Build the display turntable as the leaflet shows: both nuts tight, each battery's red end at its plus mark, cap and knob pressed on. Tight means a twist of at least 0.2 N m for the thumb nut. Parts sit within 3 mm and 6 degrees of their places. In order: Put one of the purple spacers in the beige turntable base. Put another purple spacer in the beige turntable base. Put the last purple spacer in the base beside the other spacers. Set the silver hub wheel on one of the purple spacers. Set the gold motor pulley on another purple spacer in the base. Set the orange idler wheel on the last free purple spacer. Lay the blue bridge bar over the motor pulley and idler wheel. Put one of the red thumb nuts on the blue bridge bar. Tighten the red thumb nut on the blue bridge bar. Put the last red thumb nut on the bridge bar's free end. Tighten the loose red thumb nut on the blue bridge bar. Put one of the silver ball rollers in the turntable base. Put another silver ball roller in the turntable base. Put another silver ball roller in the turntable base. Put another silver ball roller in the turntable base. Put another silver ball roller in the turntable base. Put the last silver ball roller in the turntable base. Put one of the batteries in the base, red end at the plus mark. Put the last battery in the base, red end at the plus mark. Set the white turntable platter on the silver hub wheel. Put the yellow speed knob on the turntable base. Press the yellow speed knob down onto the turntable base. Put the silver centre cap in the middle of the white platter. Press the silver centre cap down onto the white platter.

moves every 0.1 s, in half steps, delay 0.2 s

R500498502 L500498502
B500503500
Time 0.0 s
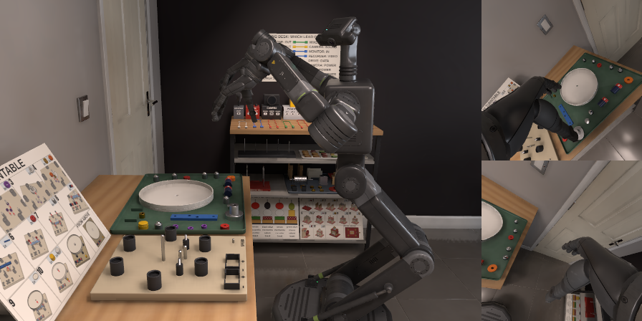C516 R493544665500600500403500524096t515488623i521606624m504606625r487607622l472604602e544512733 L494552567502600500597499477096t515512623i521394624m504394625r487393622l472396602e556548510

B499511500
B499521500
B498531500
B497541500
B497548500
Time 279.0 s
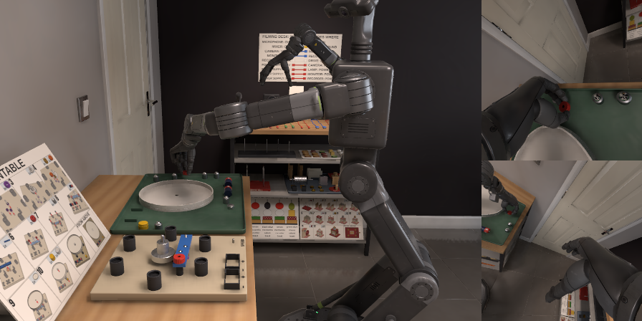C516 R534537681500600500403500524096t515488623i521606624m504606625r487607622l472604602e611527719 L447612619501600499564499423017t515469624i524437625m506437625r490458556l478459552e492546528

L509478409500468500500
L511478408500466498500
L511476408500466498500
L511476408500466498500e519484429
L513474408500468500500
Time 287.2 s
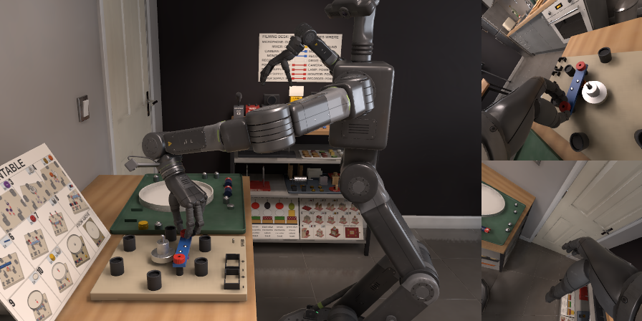C516 R534536680500600500403499524096t515488623i521606624m504606625r487607622l472604602e611528719 L464607484499600500430499571017t516470625i524437625m506437625r490457556l478458551e514539472

L498504500500540500500
L498504500500540500500
L498504498500540500500
L500504500502540500500
L500502500500540500500
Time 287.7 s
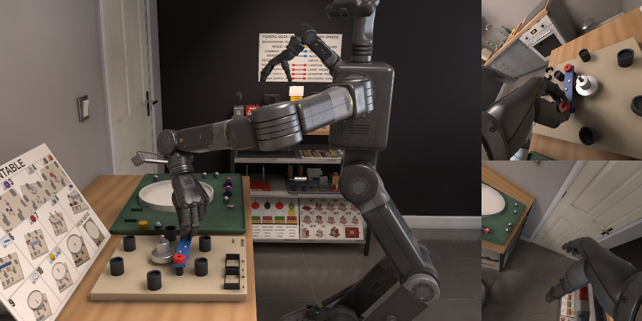C516 R534536680499600500403499524096t515488623i521606624m504606625r487607622l472604602e611528719 L464607484499600500459499591017t515470624i524438625m506437625r490457556l478458551e518538468

L500502500500540500500
L500502500500540500500
L500502500500540500500
L500502500500540500500
L498502500500540500500e523488483
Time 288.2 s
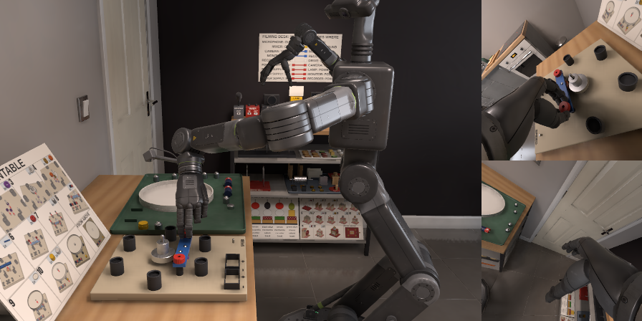C516 R534536680500600500403499524096t515488623i521606624m504606625r487607622l472604602e611528719 L464607484499600501493499600017t515470624i524438625m506437625r490457556l478458551e523536464

Re504496499 L498504500500542500500
L498502500500540500500
L500502500500540500500
L500502502500540500500
L500502502500540500500
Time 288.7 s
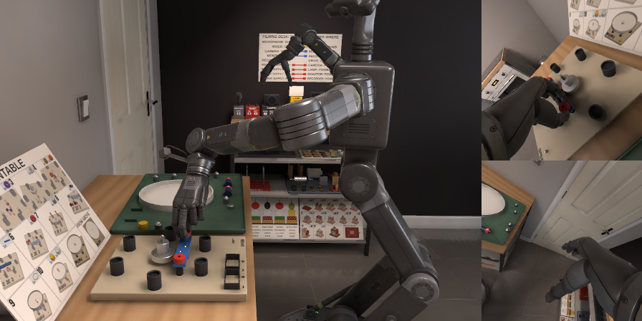C516 R535536680499600500403499524096t515488623i521606624m504606625r487607622l472604602e611527719 L464607484500600501528499596017t514470624i524438625m506437625r490457556l478458551e530535459

L500502500500540500500
L498502500500540500500
L498502500500540500500
L500502500502540500500
L500502500502540500500
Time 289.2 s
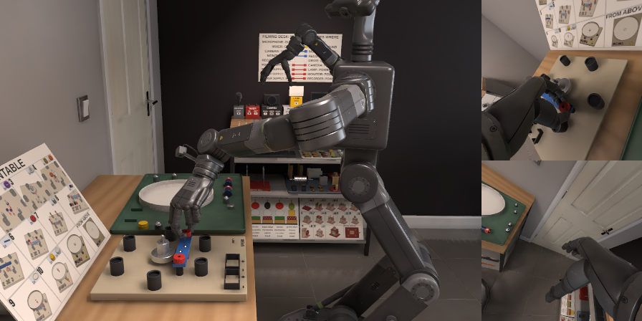C516 R535536680499600500403499524096t515488623i521606624m504606625r487607622l472604602e611527719 L465607484500600501560499580017t514470624i524438625m506437625r490457556l478458551e538534455

L500502500500540500500
L498502502500540500500
L498502502500540500500
L498502502500540500500
L500502502500540500500
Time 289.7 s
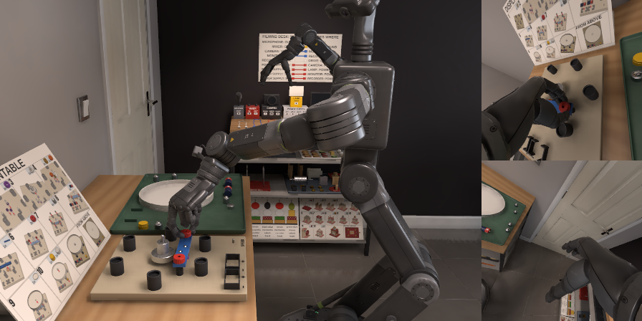C516 R534536680499600500403499524096t515488623i521606624m504606625r487607622l472604602e611527719 L465607484501600501584499554017t514470624i524438625m506437625r490457556l478458551e546532452

L500502502500540500500
L500502502500540500500
L500502502502540500500
L498502502502540498500
L498502502500540498500
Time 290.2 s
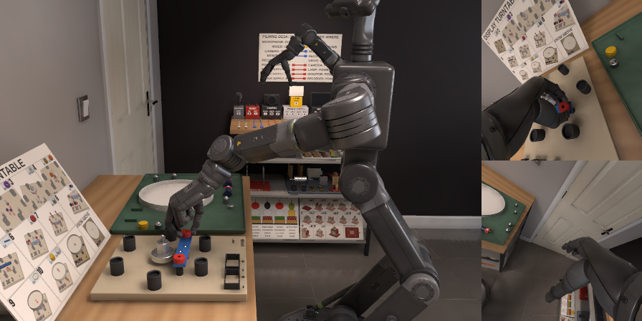C516 R534536680499600500403499524096t515488623i521606624m504606625r487607622l472604602e611527719 L465607483501600500598499521017t514470624i524438625m506437625r490457556l478458551e552530450

L500500502500540500500
L500500502500540500500
L498502502500540500500
L498502502500540500500
L498502502502538500500
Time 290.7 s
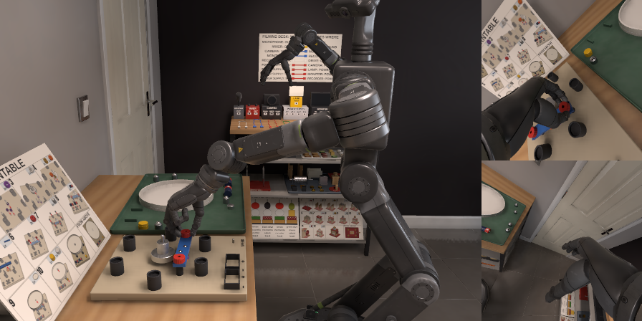C516 R534536680499600500403499524096t515488623i521606624m504606625r487607622l472604602e611527719 L465607483501600500599499485017t514470624i524438625m506437625r490457556l478458551e554530449

L498502500502538500500
L498502500500540500500
L498502502500540500500
L498502502500540498500
L498500502500540498500
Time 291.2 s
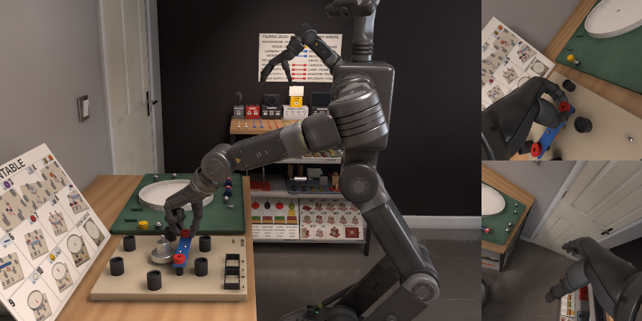C516 R535536680499600500403499524096t515488623i521606624m504606625r487607622l472604602e611527719 L465607483501600500588499452017t514470624i524438625m506437625r490457556l478458551e553530450

L498500502500540498500
L498502502500540500500
L498502502500540500500
L500500502500540500500
L500500502500540498500
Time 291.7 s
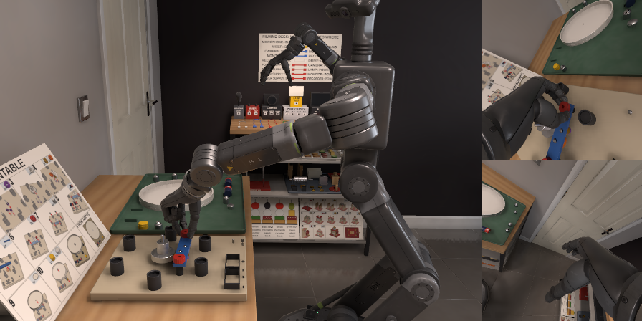C516 R534536680499600500403499524096t515488623i521606624m504606625r487607622l472604602e611527719 L464607483501600499566499425017t514470624i524438625m506437625r490457556l478458551e548531451

L500500502500540498500
L500500500500540498500e464502515
Re500500500 L500500500500540498500
L500500502500540500500e462502515
Re492510501 L500500502500540500500
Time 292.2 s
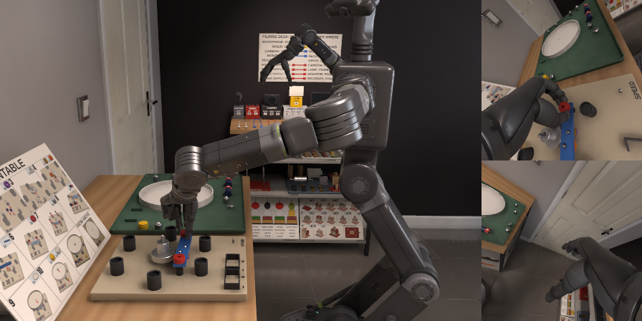C516 R534536680499600501403499524096t515488623i521606624m504606625r487607622l472604602e612526718 L464607483501600499535499406017t514470624i524438625m506437625r490457556l478458551e540533454

L498500502500540498500e461500519
L498500502500540498500
L498498502500540500500
L498500502500538500500
L498500502498538500500
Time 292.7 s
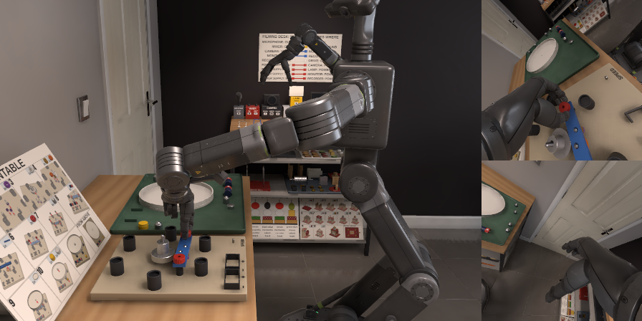C516 R534536680499600500403499524096t515488623i521606624m504606625r487607622l472604602e612526719 L464607483500600499500499400017t514470624i524438625m506437625r490457556l478458551e531534459

L498500502498540498500
L498500500500540498500
L498500500500540500500
L498502500500540500500t500480494i498510497e468500524
Re494504501 L498502500498540500500
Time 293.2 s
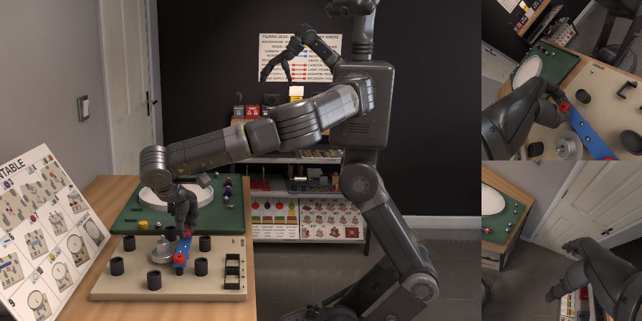C516 R534536680499600501403499524096t515488623i521606624m504606625r487607622l472604602e612526719 L464607483500600499465499406017t515470624i524438625m506438625r490457556l478458551e523536464

L498500502498540500500
L498500502498538500500
L498502502500538498500
L498500502498540498500
L498500502498540500500
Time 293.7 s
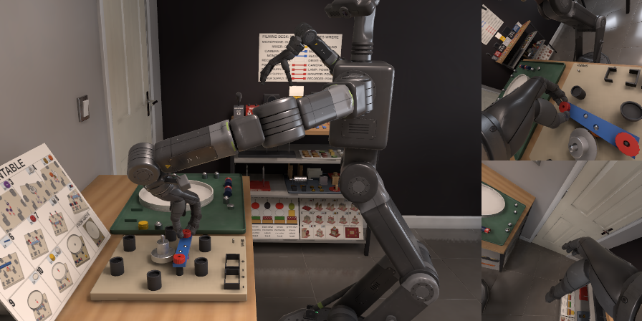C516 R534536680499600500403499524096t515488623i521606624m504606625r487607622l472604602e611527719 L464607483499600499435499424017t514470624i523438625m506438625r490457556l478458551e516536470

L500500502500540500500
L500500502500540500500
L500502502498540500500
L498502502498538500500
L498502502500530500500
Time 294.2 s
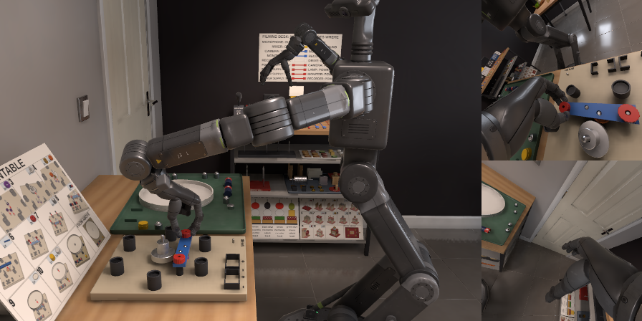C516 R534536680500600501403499524096t515488623i521606624m504606625r487607622l472604602e611527719 L464607483499600499412499452017t514470625i523438625m506438625r490457556l478458551e512536475

L500502500500524500500
hold
hold
hold
Lt500490497i499505498m500504498
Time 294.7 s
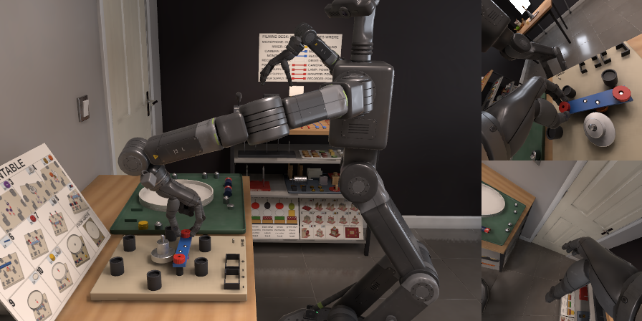C516 R534536680500600500403499524096t515488623i521606624m504606625r487607622l472604602e611527719 L464607483499600500404499471018t514471625i523438625m506438625r490457556l478458551e510536476

L500502502t500499500i500501500m500501500
Lt500501500i500499500m500499500
L500500502t500501500i500498500m500498500
Lt500501500i500498500m500497500
Lt500502500i500497500m500497500
Lt500508499i500492500m500492500r500502504l500501503
Li500491500m500491500r500501503
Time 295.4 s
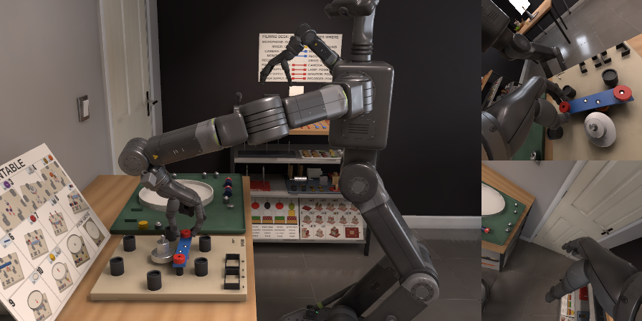C516 R534536680500600500403499524096t515488623i521606624m504606625r487607622l472604602e611527719 L464607484499600499404499471024t514474625i524435625m506434625r490457556l478458551e510536476

Lr500502507l501502506
hold
Li500499500r500500504l500500503
Lr500500502l500500502
Lr500500502
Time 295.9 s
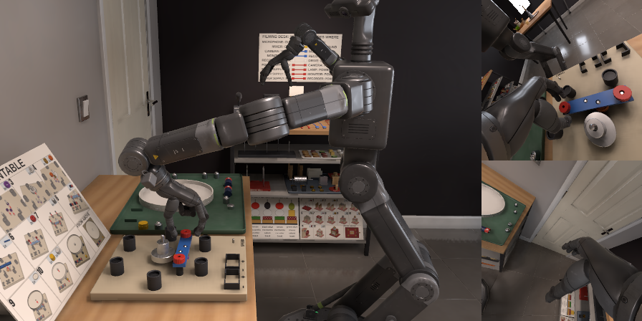C516 R534536680500600500403499524096t515488623i521606624m504606625r487607622l472604602e611527719 L464607484499600499404499471040t514481624i524426625m506426625r490459564l478460558e510536476

hold
Ll500500501
hold
L500498500500494500500
L500496500500482500500
L500496500500464500500
L500494502500448500500
L502494502500438500500e524496473
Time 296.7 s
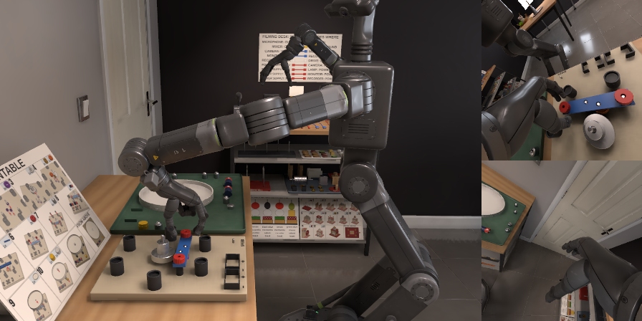C516 R534536680500600500403499524096t515488623i521606624m504606625r487607622l472604602e611527719 L463607484499600499409499459040t514481624i524426625m506426625r490459566l478461560e511537475

L502494500500436500500
L502496500500434500500
L502498502500434500500
L500500502500436502500
L500498502500436502500
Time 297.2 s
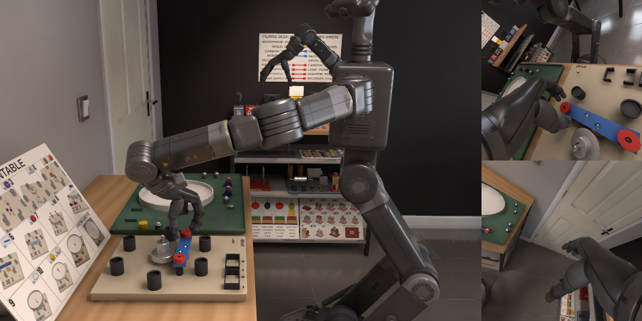C516 R534536680500600500403499524096t515488623i521606624m504606625r487607622l472604602e611527719 L464606483500600498446499416040t514481624i524426625m506425625r490459566l478461560e519536467

L500498500500434502500e552488462
L500498500500434500500
L500498500502434500500
L500500500502436500500
L498498500500436502500
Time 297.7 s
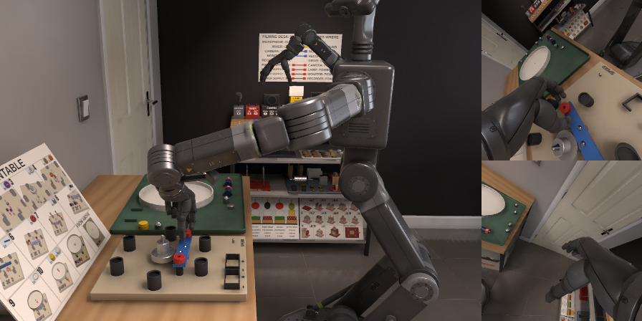C516 R534536680500600500403499524096t515488623i521606624m504606625r487607622l472604602e612526719 L464607483501600498502498400040t514481624i524426625m506425625r490459566l478461560e532534458

L498498500500436502500
L500498502500436502500
L500498502500436500500
L500498502500434500500
L500498500500434500500
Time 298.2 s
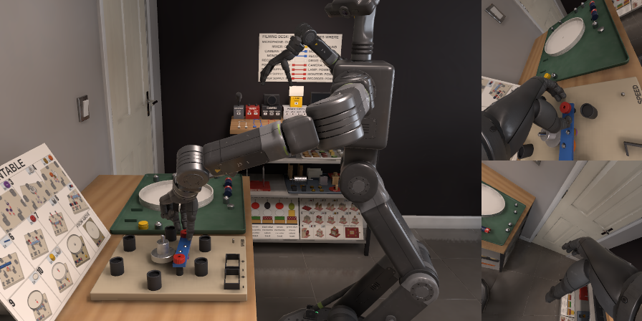C516 R534536680499600500403499524096t515488623i521606624m504606625r487607622l472604602e612526719 L464607483501600499557499418040t514481624i524426625m506425625r490459566l478461560e546531452

L500498500500436500500
L498498502500438500500
L498500502500440500500e519502494
L498500500500442500500
L498500500500440500500
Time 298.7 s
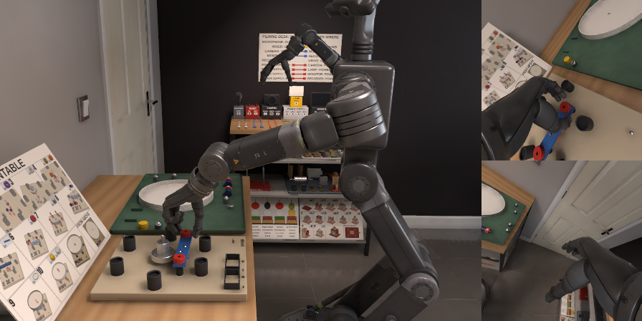C516 R534536680499600501403499524096t515488623i521606624m504606625r487607622l472604602e611527719 L464606483502600500592498461040t514481624i524426625m506425625r490459566l478461560e554530449

L498498500500436500500
L498500500500434500500
L496498503500434500500
L496496503500434500500
L496496501498434500500
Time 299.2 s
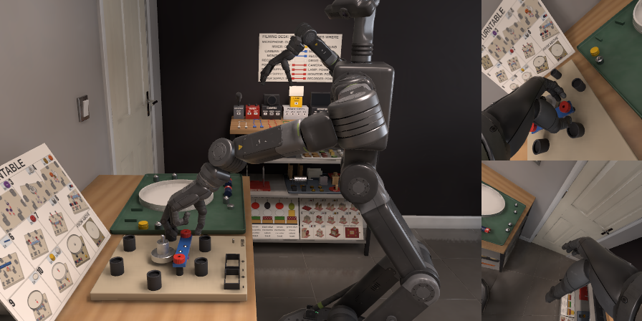C516 R534536680499600500403499524096t515488623i521606624m504606625r487607622l472604602e611528719 L465607483502600501599498516040t514481624i524426625m506425625r490459566l478461560e552531450

L498498500498434500500
L500500502500434500500e452504517
Re504494499 L500500500500434500500
L500500500500434498500e445504522
Re494508501 L500504500500434498500
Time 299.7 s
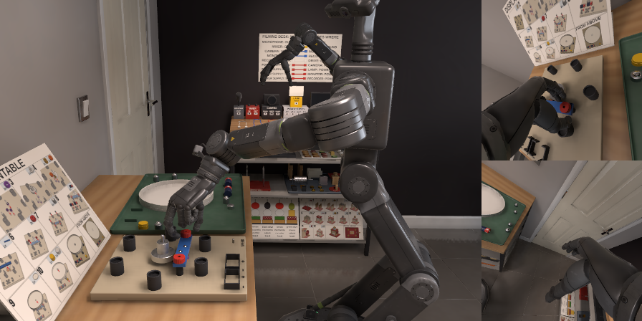C516 R534536680499600501403499524096t515488623i521606624m504606625r487607622l472604602e612526719 L465606484500600502573499568040t514481624i524426625m506425625r490459566l478461560e542533453

L498496500500434500500e444502527
L502500502500436498500
L498494500500436500500
L500500502500434498500
L498500500500434498500
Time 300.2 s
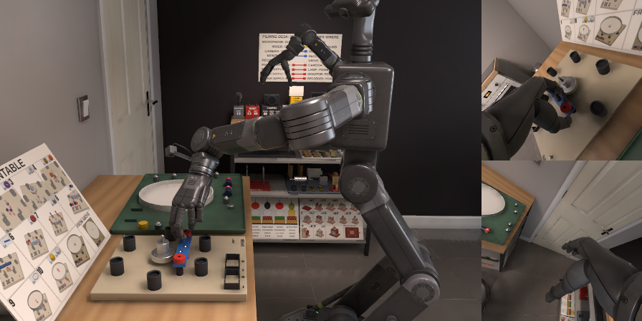C516 R534536680500600500403499524096t515488623i521606624m504606625r487607622l472604602e611528719 L465606484499600502523499597040t514481624i524426625m506425625r490459566l478461560e529534460

L498498502500436498500
L498500500500436500500
L500500500500434500500
L500500500500434500500
L500500500500436500500e474504525
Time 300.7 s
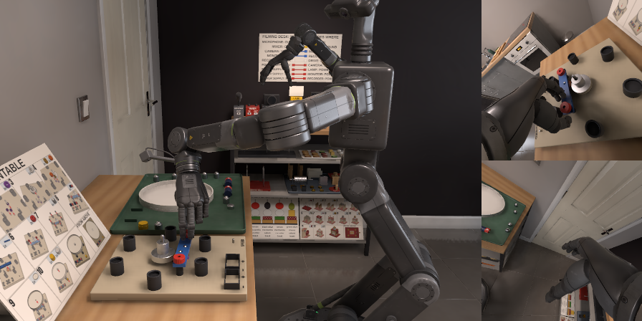C516 R534536680500600500403499524096t515488623i521606624m504606625r487607622l472604602e611528719 L464606484499600501465498594040t514481624i524426625m506425625r490459566l478461560e519537467

L500500500500436500500
L500500500500438500500
L502504502500450498500
L500502502500466500500
L500500500500482500500
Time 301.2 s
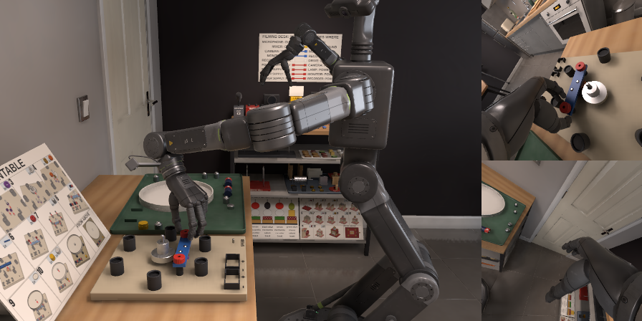C516 R534536680500600500403499524096t515488623i521606624m504606625r487607622l472604602e611527719 L464607484499600500421499562040t514481624i524426625m506425625r490459566l478461560e513540473

hold
hold
Lt501497500i500503500m500503500
Lt501496500i500504500m500505500
Li500504500
Lt500497500i500504500m500505500
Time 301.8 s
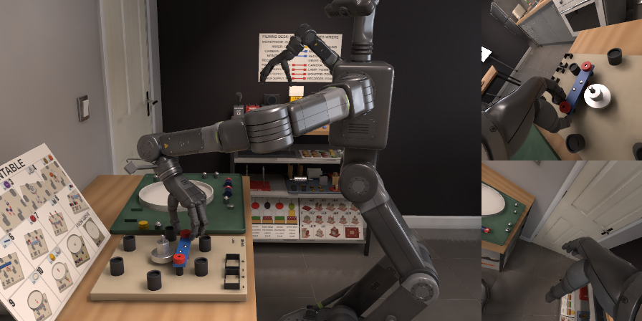C516 R534536680500600500403499524096t515488623i521606624m504606625r487607622l472604602e611527719 L464607484499600500417499555036t515479624i524428625m506428625r490459566l478461560e513540474

Lt500497500i500504500m500505500
Li500504500m500505500
Lt500497500i500504500m500505500
Lt500497500i500504500m500505500
Lt500497500i500504500m500505500
